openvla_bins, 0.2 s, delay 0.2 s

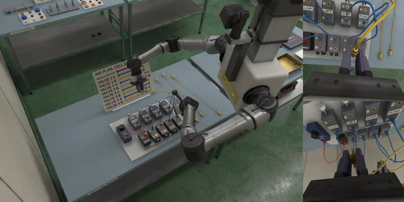R -70 -72 1641, 23 92 33, 87 -35 35, 14. L 158 51 1549, -30 18 94, 88 -34 35, 14. Base. Camera 1422, 4 -65 -76

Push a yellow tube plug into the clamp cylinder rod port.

128 128 128 128 128 128 0 128 128 128 128 128 128 0 130 128 129
